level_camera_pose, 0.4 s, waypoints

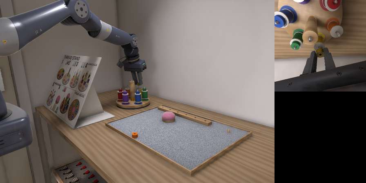R -5 229 1094, 16 96 23, -83 0 56, 20. Base. Camera 333, -1 25 97, 100 5 0
R499557523516596523417500556020 B500500500

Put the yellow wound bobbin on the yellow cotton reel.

R499560523516596523417500556017
